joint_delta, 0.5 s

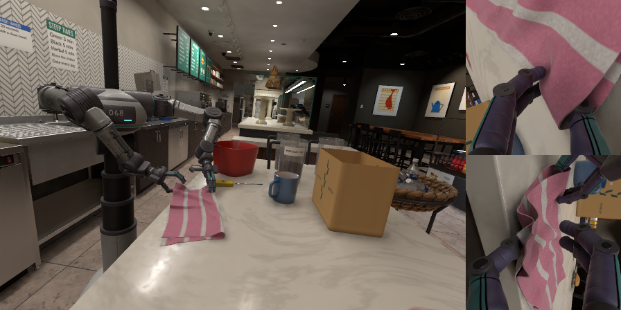R joints 95 -12 33 89 -25 45 -28, 370 130 899, 56 74 -37, 23 29 93, 26, tips 0 -19 96, 8 18 97, -8 18 97. L joints 79 61 67 104 17 28 -103, 425 221 888, 73 -22 -65, -62 19 -76, 0, tips 0 3 98, 8 -3 98, -8 -2 97. Torso joints 368. Camera 1007 -164 1176, -76 61 -22, 61 79 8

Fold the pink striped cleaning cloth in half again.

R499503498512499512497496t500502500i500497500m500498500 Lt500479486i500517490m500514492
